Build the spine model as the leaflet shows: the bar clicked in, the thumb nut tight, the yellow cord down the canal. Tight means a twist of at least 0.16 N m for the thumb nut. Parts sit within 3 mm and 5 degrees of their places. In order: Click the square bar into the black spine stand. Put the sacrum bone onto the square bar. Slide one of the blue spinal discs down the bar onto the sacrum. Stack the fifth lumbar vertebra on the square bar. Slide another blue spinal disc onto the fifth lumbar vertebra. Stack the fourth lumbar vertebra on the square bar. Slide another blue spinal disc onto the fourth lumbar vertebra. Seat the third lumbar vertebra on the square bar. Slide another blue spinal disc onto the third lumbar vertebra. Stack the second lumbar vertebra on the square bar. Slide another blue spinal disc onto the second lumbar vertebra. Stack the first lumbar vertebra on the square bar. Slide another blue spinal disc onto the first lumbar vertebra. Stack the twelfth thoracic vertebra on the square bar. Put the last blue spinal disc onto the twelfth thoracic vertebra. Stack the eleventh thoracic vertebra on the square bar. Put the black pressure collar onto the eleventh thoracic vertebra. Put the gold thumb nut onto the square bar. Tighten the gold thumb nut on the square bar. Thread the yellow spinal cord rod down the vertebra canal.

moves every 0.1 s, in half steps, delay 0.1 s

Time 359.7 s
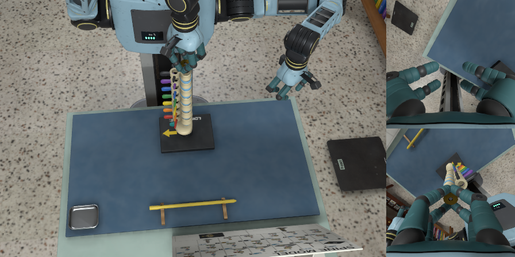C558 R500716431500600497420502561000t519494631i519506631m481506631r481495630e434677469 L574761443500600500424500435035t518525610i519475610m481475609r481525609e607729508

R497498504500648500500e511506495
R497498504500648500500e511506493
R497498504500648500500e513504496
R497498504500646500500e513504496
R497498504500646500500e511504495
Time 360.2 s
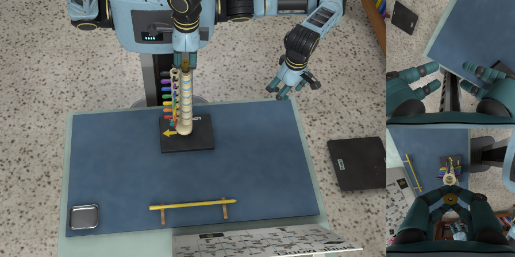C558 R500716431498600498512502599000t519494631i519506631m481506630r481495630e435678469 L574761443500600500424500435035t518525610i519475610m481475609r481525609e607729508

R497498504500648500500e509504495
R496498501500648500500e505504493
R496498503500636500500
R496498503500612500500
R497498504500580500500
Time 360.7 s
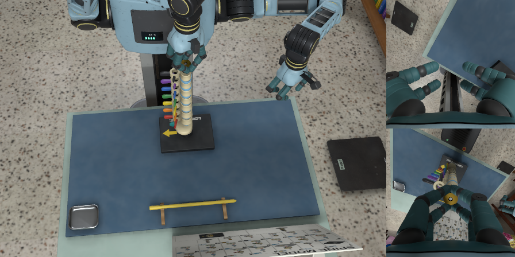C558 R500716431497600501587502550000t519494631i519506631m481506630r481495630e436678468 L574761443500600500424500435035t518525610i519475610m481475609r481525609e607729508

R497498504500544500500
hold
Rt500507497i500490495m500492496r500506497
Ri500489495m500491496r500507497
Ri500490495m500492496r500506497
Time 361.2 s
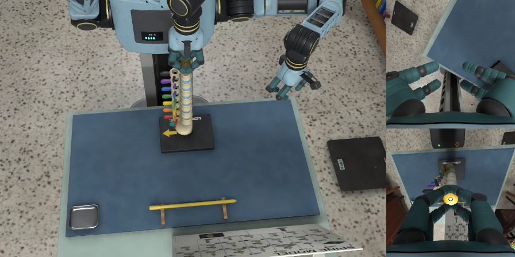C558 R500716431498600502600502507000t519494631i519506631m481507631r481494630e437678470 L574761443500600500424500435035t518525610i519475610m481475609r481525609e607729508

Rt500504498i500494496m500494497r500504498
Rt500501499i500499498m500499499r500500501
Rt500493500i500507500m500507501r500492501
Rt500489500i500511500m500513500r500489501
Rm500514500r500488500
Rm500508500r500490500
Rm500501500r500495500
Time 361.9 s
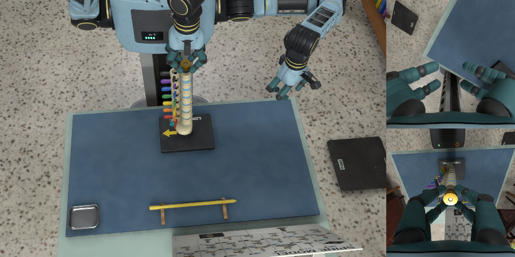C558 R500716431498600502600502508015t519484631i519516631m481518631r481484631e437678470 L574761443500600500424500435035t518525610i519475610m481475609r481525609e607729508

Ri500501500r500499500
R496500501500498500500r500502500
R498500502500478500500
R498500502500452500500m500499500
R498500502500414500500
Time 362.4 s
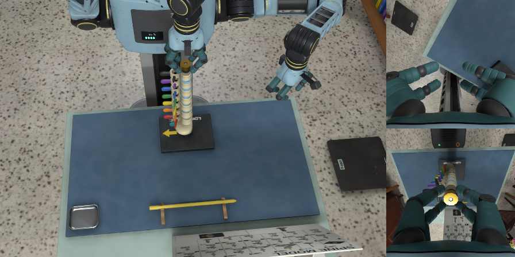C558 R500716431497600502599502513018t519483631i519517631m481518631r481483631e437678470 L574761443500600500424500435035t518525610i519475610m481475609r481525609e607729508

R498500502500384500500
R497498504500364500500
R497498504500356500500
R497498504500354498500
R498500502500354498500e488516472
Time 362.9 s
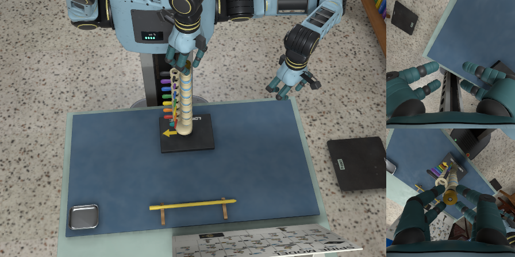C558 R500716431497600500564502577018t519483631i519517631m481517631r481483631e435680464 L574761443500600500424500435035t518525610i519475610m481475609r481525609e607729508

R497500504500354500500
R497500504500354500500
R497498504500352500500
R497498504500352500500
R496500501500352500500
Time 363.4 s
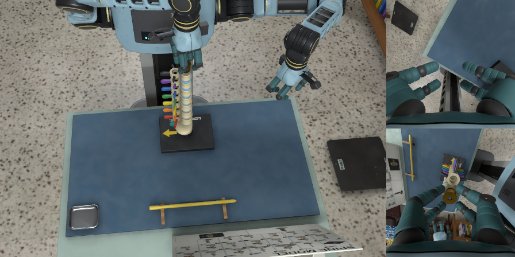C558 R500716431499600497457502590018t519483631i519517631m481517631r481483631e432684458 L574761443500600500424500435035t518525610i519475610m481475609r481525609e607729508

R496500503500354500500e492522471
R496500503500354498500
R497500504500354498500
R496500501500354500500e501522478
R496500501500354500500e502514488
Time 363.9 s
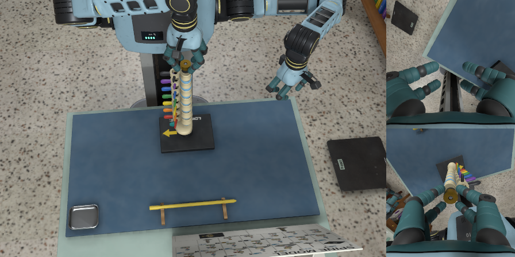C558 R500716431502600498400502509018t519483631i519517631m481517631r481483631e430688452 L574761443500600500424500435035t518525610i519475610m481475609r481525609e607729508

R496498501500352500500e503508492
R496498503502352500500e503504496
R496498501500352500500e504502499
R498500502500354500500e506502499
R498500502500354498500e508500503
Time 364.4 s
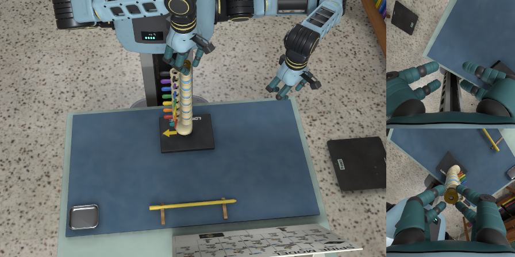C558 R499716431502600501434502425018t519483631i519517631m481517631r481483631e430690450 L574761443500600500424500435035t518525610i519475610m481475609r481525609e607729508

R498500502502354500500e508502501
R496500501500352500500e510500503
R498498502500356500500e509496505
R498498502500376500500
R498498502500402500500e508500501
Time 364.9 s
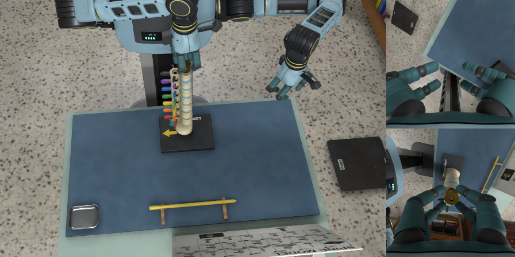C558 R499716431500600503539502408018t519483631i519517631m481517631r481483631e431690451 L574761443500600500424500435035t518525610i519475610m481475609r481525609e607729508

R498500502500438500500
hold
hold
hold
hold
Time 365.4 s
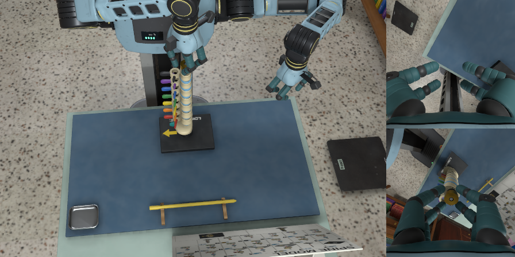C558 R500716431499600503569502427018t519483631i519517631m481517631r481483631e432690451 L574761443500600500424500435035t518525610i519475610m481475609r481525609e607729508

Rt500505500i500495500m500496500r500504500
hold
Ri500495500m500496500
Rt500505500i500495500m500496500r500504500
Rt500505500i500495500m500496500r500504500
Ri500495500m500496500
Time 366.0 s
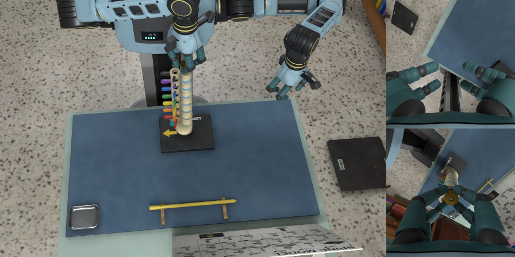C558 R500716431499600503569502427008t519488631i519512631m481513631r481487631e432690451 L574761443500600500424500435035t518525610i519475610m481475609r481525609e607729508

Rt500505500i500494500m500495500r500504500
Rt500504500m500501500r500504500
Rt500501499i500497498m500497499r500502499
Rt500503498i500492496m500492497r500506497
R496500501500504500500t500506496i500489494m500488495r500510495
R496500501500522500500
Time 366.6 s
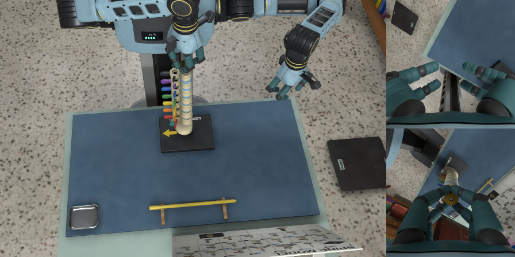C558 R500716431499600503569502427000t519494630i519507631m481509631r481492630e432690451 L574761443500600500424500435035t518525610i519475610m481475609r481525609e607729508

R496498503500550500500i500489495
R496498503500586500500t499505498i500491496m500493497r500505498
R496498503500616500500i500492496e493480519
R497498506500636500500i500490495m500492496r500506497
R495498505498644500500t500506498i500489495m500490496r500507497
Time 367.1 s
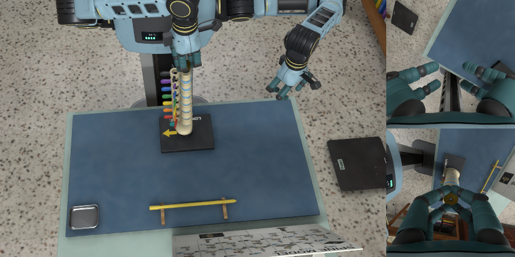C558 R500716431500600503527503404000t519494630i519506631m481507630r481494629e431689452 L574761443500600500424500435035t518525610i519475610m481475609r481525609e607729508

R497498506498648500500t500507497i500488494m500489495r500508496
R497498504498648500500e497474534
R497498506498648500500
R497498506498648500500
R497498504500648500500e507474539
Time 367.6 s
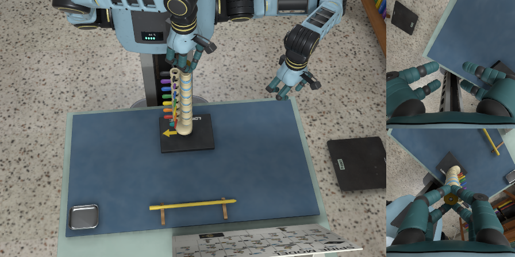C558 R500716431502600501431502428000t519494630i519506630m481507630r481495629e430683458 L574761443500600500424500435035t518525610i519475610m481475609r481525609e607729508

R497498504500648500500
R497498504498648500500
R497498506498648500500
R497498504498650500500
R497498504500650500500e519492525
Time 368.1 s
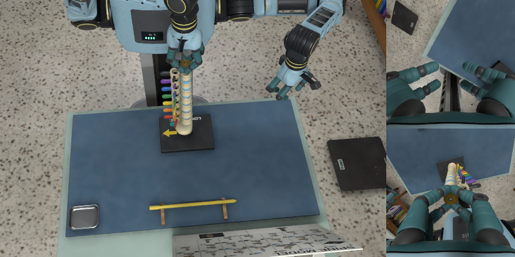C558 R500716431502600498403502523000t519494630i519506630m481507630r481495629e432679466 L574761443500600500424500435035t518525610i519475610m481475609r481525609e607729508

R497498504500648500500e519498513
R499498504500648500500e515502506
R497498504500648500500e514502502
R497498504500648502500e514504500
R498498502500648502500e513506496
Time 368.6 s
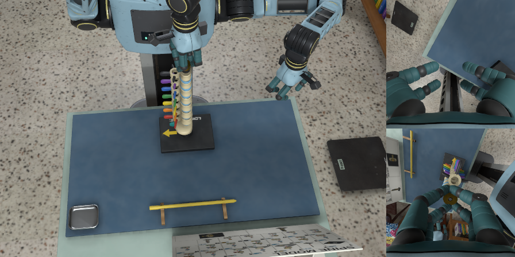C558 R500716431499600498471502596000t519493630i519504630m481508630r481496628e434677469 L573761443500600500424500435035t518525610i519475610m481475609r481525609e607729508

R498498502500648502500e512504498
R496498497498648500500i500492496e510504497
R496498501498648500500e509504495
R496498501498648500500i500494498m500490496r500502500e505506493
R496498503500646500500i500494497m500488494r500502499
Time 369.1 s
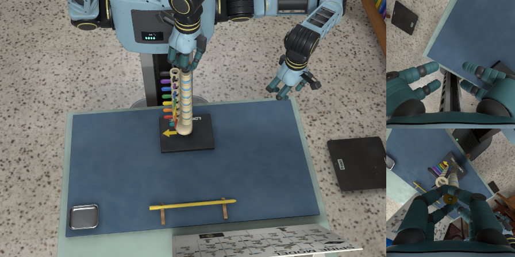C558 R500716431497600499567503574000t519491631i519500628m481510631r481502625e436678469 L574761443500600500424500435035t518525610i519475610m481475609r481525609e607729508

R496500503500626498500r500498502
R494500501500602500500t500512495m500483492
R490500499500564500500
Ri500493496
R488502500
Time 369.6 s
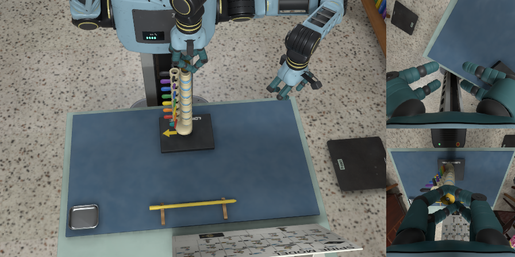C558 R501716431497600501599502512000t519492631i519502629m481513632r481505624e438678470 L574761443500600500424500435035t518525610i519475610m481475609r481525609e607729508

hold
Rt499509496
hold
Rt499507497i500492497m500485494r500496503
Rt500500498i500500499m500493496r500489504
Rt500493500i500510501m500501498r500482506
Rt500491500i500513502m500504499r500479507
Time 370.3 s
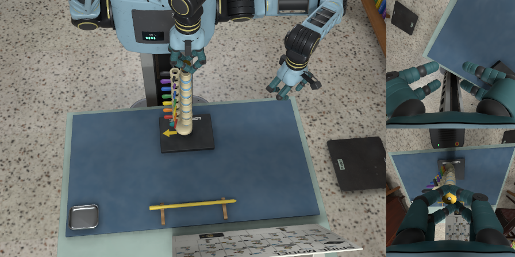C558 R500716431498600502600502506000t519492631i519505629m481513632r481503624e438678470 L574761443500600500424500435035t518525610i519475610m481475609r481525609e607729507

Rt500492501i500512502r500476508
Rt499494501r500476508
Rm500502500r500474507
Rt500499500i500501500r500489502
R500500502500488500500r500501500
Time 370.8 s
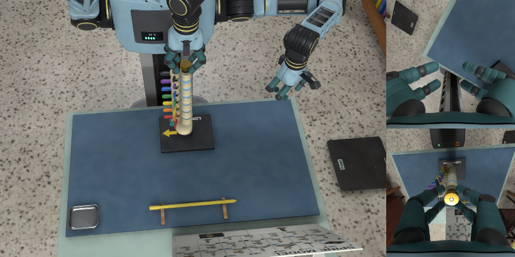C558 R499716431497600502600502507019t518482631i519517631m481516631r481477632e437678470 L573761443500600500424500435035t518525610i519475610m481475609r481525609e607729508

R500500500500466500500r500506499
R500500502500432500500r500507499
R498498502500398500500
R497500504500372500500
R498500502500358498500
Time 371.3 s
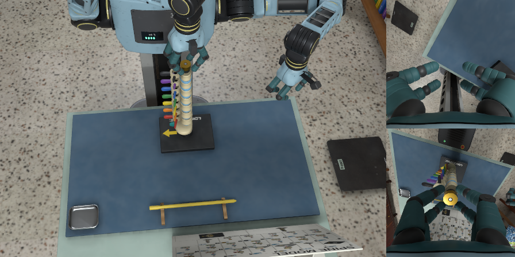C558 R500716431497600501589503545019t519483631i519517631m481517631r481482631e437678468 L574761443500600500424500435035t518525610i519475610m481475609r481525609e607729508

R497500504500354498500
R497500504500354500500
R497498504500354500500
R497498504500354500500e490518470
R498498502500354500500
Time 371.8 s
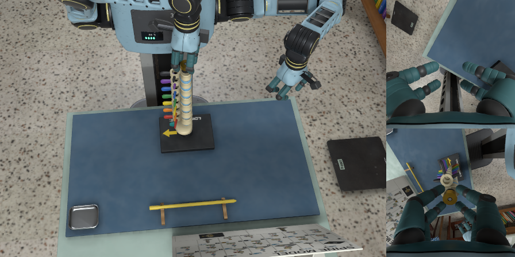C558 R500716431498600498508502600019t519483631i519517631m481517631r481483631e433682461 L574761443500600500424500435035t518525610i519475610m481475609r481525609e607729508

R497500504500352500500
R497500504500352500500
R496500503500352500500
R496500503500354500500e494522473
R496500503500354500500
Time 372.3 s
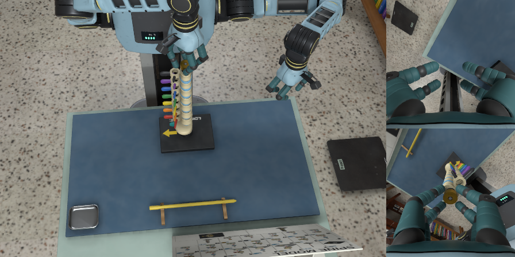C558 R500716431500600497418502557019t519483631i519517631m481517631r481483631e431686455 L574761443500600500424500435035t518525610i519475610m481475609r481525609e607729508

R496498501500354500500
R496498501502354500500e501520480
R496500501502354498500e502514486
R496500501502352498500e501504496
R496500503500352498500e503504496
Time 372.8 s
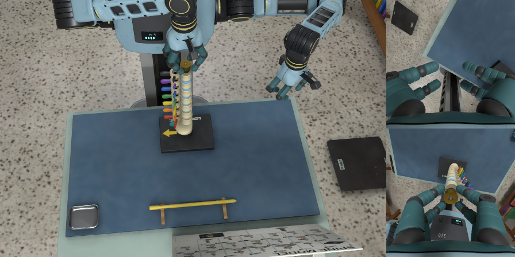C558 R500716431502600500409502459019t519483631i519517631m481517631r481483631e430690450 L574761443500600500424500435035t518525610i519475610m481475609r481525609e607729508

R498498502500352500500e506500503
R498500502500354500500e508500501
R498500500500354500500e508500501
R498500502500354498500e508500501
R496498501500352498500e508504499
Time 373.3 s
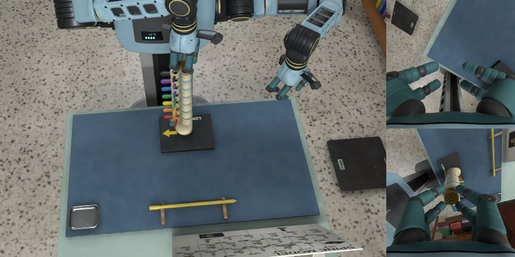C558 R500716431501600502489502401019t519483631i519517631m481517631r481483631e431690450 L574761443500600500424500435035t518525610i519475610m481475609r481525609e607729508

R496498501500364498500
R498498502500388500500
R498500502500422500500
R498500502500456500500
hold
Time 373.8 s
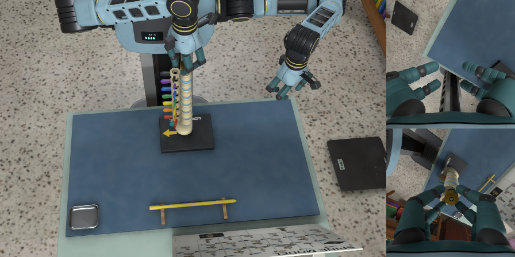C558 R500716431500600503565502424019t519483631i519517631m481517631r481483631e432692449 L574761443500600500424500435035t518525610i519475610m481475609r481525609e607729508

hold
hold
hold
Rt500505500i500495500m500495500r500505500
hold
Rt500505500i500495500r500505500
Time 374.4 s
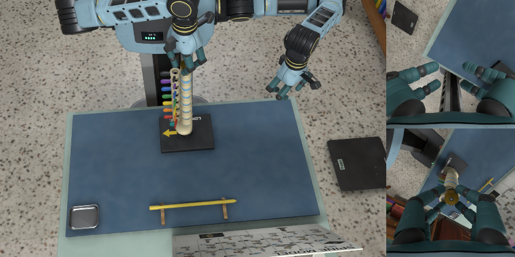C558 R499716431500600503568502427015t519485631i519515631m481515631r481485631e432693449 L574761443500600500424500435035t518525610i519475610m481475609r481525609e607729508

Rt500505500i500495500m500495500r500505500
Rt500505500i500495500m500495500r500505500
Rt500505500i500495500m500495500r500505500
Rt500505500i500495500m500495500r500505500
Rt500505500i500500499m500495500r500505500
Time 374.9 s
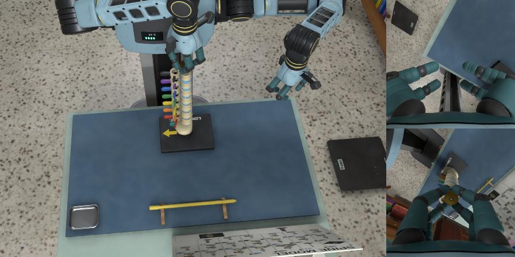C558 R499716431500600503568502427003t519491631i519510631m481510631r481491631e432693449 L574761443500600500424500435035t518525610i519475610m481475609r481525609e607729508

Rt500502499i500495498m500496498r500503498
Rt500504497i500491496m500492496r500508496
R497500504500512500500i500489495m500491495
R497500504500534500500t500504498i500490496m500492496e498484514
R497498504500566500500t500505498i500490496m500492496r500508496e495472524
R496498503500600500500
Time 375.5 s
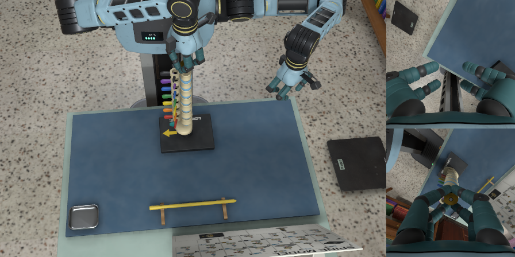C558 R500717431500600503564503423000t519495630i519507631m481507631r481494631e432692449 L574761443500600500424500435035t518525610i519475610m481475609r481525609e607729508

R496498503498626500500t500506498i500490496m500491497r500508497
R497498506498640500500t499505498i500491496m500490496r500507497e494474527
R497498504498646500500t499508496i500491495m500487494r500507496
R496498503500648500500m500485493r500506497
R496496503500648500500i500492496e499474534
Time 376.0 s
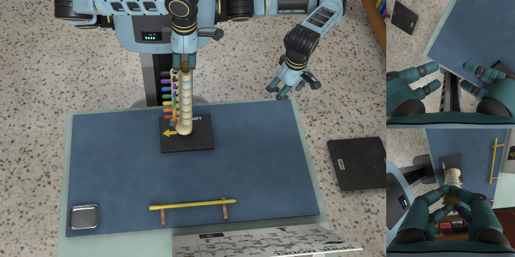C558 R500717431501600502497502400000t519493631i519502629m481509632r481501628e430686455 L574761443500600500424500435035t518525610i519475610m481475609r481525609e607729508

R496496503500648500500i500494497
R494496501498648500500
R494502501498650500500m500479491
R494502503498650500500r500496502
R494502503500650500500i500501500
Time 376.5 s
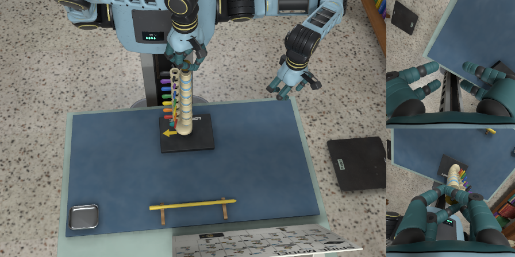C558 R500716431502600500413502450000t519487633i519495626m481517634r481510623e430681461 L574761443500600500424500435035t518525610i519475610m481475609r481525609e607729508

R492506503500650500500r500496503e519482537
R490506503500650500500t500516494e522484535
R489504505500648502500r500502500e519492523
R491504507500648502500e519496513
R493506507500648502500e516500504
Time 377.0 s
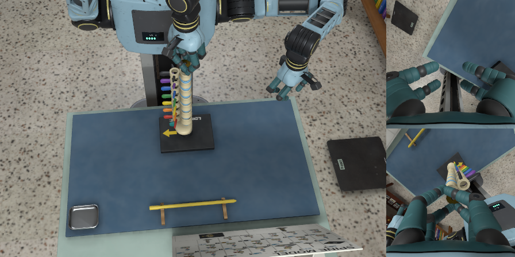C558 R500716430501600497419502559000t519487633i519495625m481510632r481503626e433678468 L574761443500600500424500435035t518525610i519475610m481475609r481525609e607729507

R493506505500648500500e512504498
R495506505500648500500e511506495
R497506506502646500500
R497506506502646500500e511504495
R497506506502646500500e509504493
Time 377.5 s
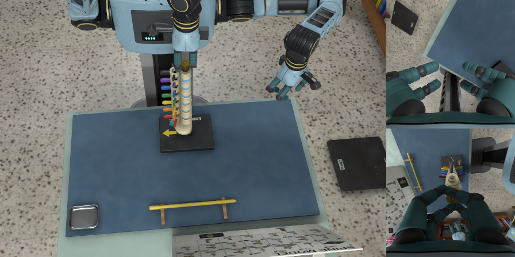C558 R500716430498600498509503600000t519487633i519495625m481511632r481504626e435678469 L574761443500600500424500435035t518525610i519475610m481475609r481525609e607729508

R497506506500648500500r500501500e505506491
R499506506500648500500e503506492
R503506508500636500500
R501506508500612500500
R501506508500580500500
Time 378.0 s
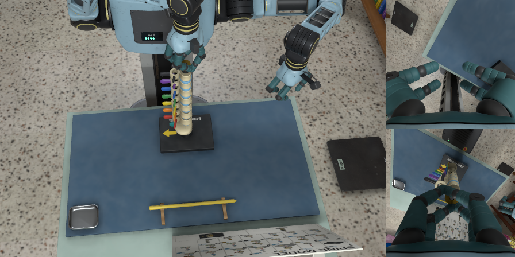C558 R499716430497600501590502544000t519487633i519495625m481511633r481503626e436678468 L574761443500600500424500435035t518525610i519475610m481475609r481525609e607729508

R503506506
R501506504500520500500
hold
hold
hold
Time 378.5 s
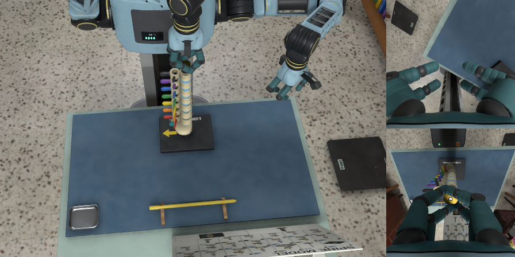C558 R499716431498600501599502510000t519491632i519498626m481511633r481503626e437678470 L574761443500600500424500435035t518525610i519475610m481475609r481525609e607729508

hold
Rt500508496i500502501m500488494r500497501
Rt500500498i500512504m500498497r500487504
Rt500494499i500518505m500505498r500480505
Ri500521506m500506499r500479506
Ri500525507r500475507
Ri500528507r500472508
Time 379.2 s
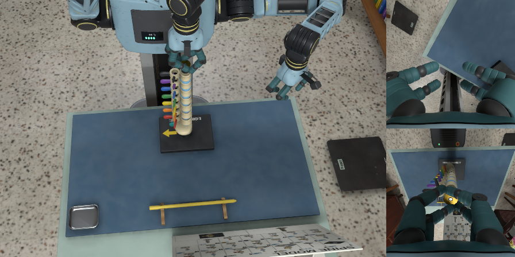C558 R499716431498600501599502510000t519485631i519498625m481514631r481502624e437678470 L574761443500600500424500435035t518525610i519475610m481475609r481525609e607729508

Ri500532508r500468509
Ri500535508r500465509
Ri500536508r500463509
R497512504502496502500i500516503r500463508
R494506503500478500500i500493500r500482504
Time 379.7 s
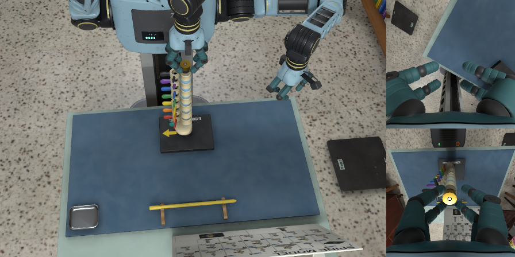C558 R500716431498600501599502510028t519483631i519527632m481517631r481483630e437678470 L574761443500600500424500435035t518525610i519475610m481475609r481525609e607729508

R496498503500452500500i500485499r500508500
R499498504500414500500i500486498r500518498
R500500502500384500500r500517498
R500500502500364500500r500510498
R498500502500356500500
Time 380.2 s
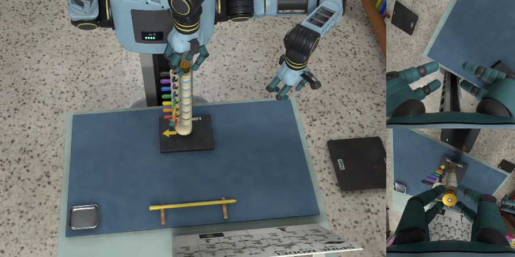C558 R500717431497600500583502556019t519483631i519518631m481517631r481480632e436679467 L574761443500600500424500435035t518525610i519475610m481475609r481525609e607729508

R497500504500354500500
R497498504500354500500e488516470
R497500504500354500500
R497498504500354500500
R497500504500354500500
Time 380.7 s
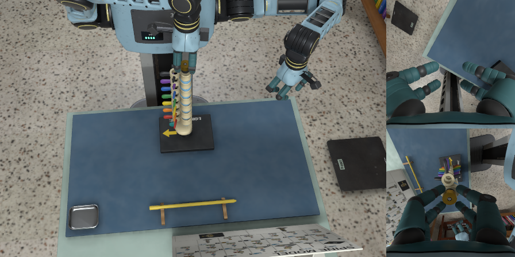C558 R500717431498600498495502600018t519483631i519517631m481517631r481482631e432682461 L574761443500600500424500435035t518525610i519475610m481475609r481525609e607729508

R496500501500354500500
R496500501502354500500e494522471
R497500504502354500500
R497500504500354500500
R497500504500354498500
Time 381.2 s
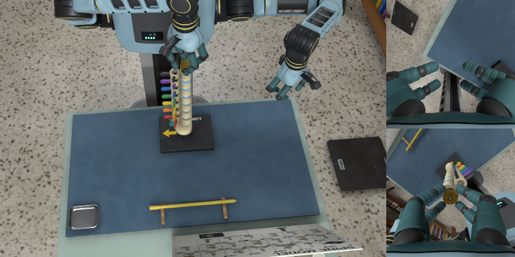C558 R500717431500600498412501547018t519483631i519517631m481517631r481482631e430686454 L574761443500600500424500435035t518525610i519475610m481475609r481525609e607729508

R496500501500354498500
R494498501500354498500e500516486
R496498501500354500500e503508494
R496498501500354500500e504500503
R497500504500354500500e506504497
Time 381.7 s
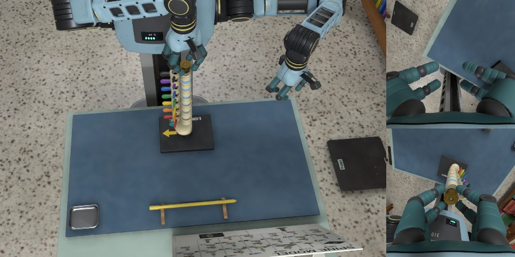C558 R500717431503600500414502448018t519483631i519517631m481517631r481482631e429691450 L574761443500600500424500435035t518525610i519475610m481475609r481525609e607729508

R498500502500354500500e506502499
R496500501500354498500e506500499
R496498501500354498500e508498503
R496498501500354500500e509498505
R498500502500358500500
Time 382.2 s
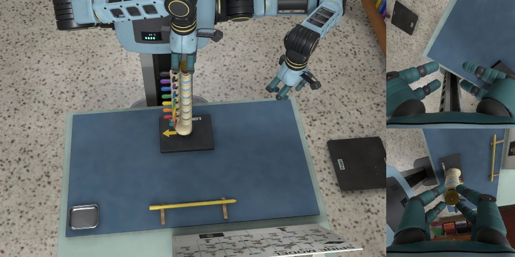C558 R499717431502600502501502400018t519483631i519517631m481517631r481482631e430691450 L574761443500600500424500435035t518525610i519475610m481475609r481525609e607729508

R498500502500376500500
R498500502500402500500e511510491
R498500502500438500500
R498500502
hold
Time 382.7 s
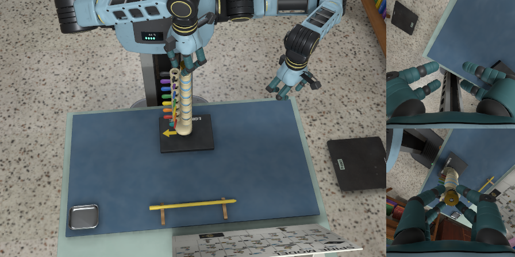C558 R499717431500600503567502426018t519483631i519517631m481517631r481482631e432692449 L574761443500600500424500435035t518525610i519475610m481475609r481525609e607729508

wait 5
R496500501
hold
hold
hold
Rt500506500i500495500m500495500r500505500
hold
